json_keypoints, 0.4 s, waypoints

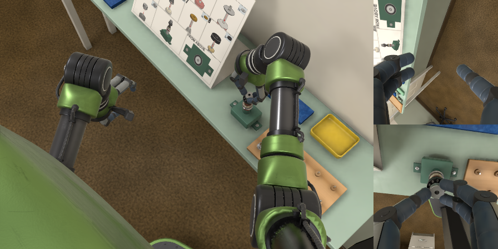R 577 26 1003, 0 -1 -100, -17 -99 1, 10, tips 0 -15 145, 12 14 146, -12 12 146. L 393 299 1046, 57 7 -82, -82 10 -56, 60, tips 0 39 146, 12 -38 146, -12 -38 146. Base. Camera 71 -118 1867, 36 26 -89, 48 -88 -6
{"right": {"points": [577.0, 27.6, 1123.0, 579.9, 40.9, 1002.8, 574.8, 10.9, 1003.2], "thumb": [0.0, -14.8, 144.6], "index": [11.5, 13.7, 146.2], "middle": [-11.5, 11.9, 145.7]}, "left": {"points": [325.5, 289.6, 1144.8, 360.5, 302.5, 1023.9, 426.3, 294.5, 1068.5], "thumb": [0.0, 39.1, 145.5], "index": [11.5, -37.9, 146.2], "middle": [-11.5, -37.9, 146.2]}, "base": [0.0, 0.0, 0.000]}

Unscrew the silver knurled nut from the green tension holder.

{"right": {"points": [576.7, 25.3, 1124.0, 569.5, 31.9, 1004.0, 584.3, 18.4, 1004.0], "thumb": [0.0, 0.2, 137.6], "index": [11.5, 1.8, 141.2], "middle": [-11.5, 3.0, 141.7]}, "left": {"points": [325.4, 289.6, 1144.7, 360.4, 302.6, 1023.8, 426.4, 294.5, 1068.6], "thumb": [0.0, 39.6, 145.5], "index": [11.5, -38.9, 146.6], "middle": [-11.5, -38.9, 146.6]}, "base": [0.1, 0.1, 0.000]}
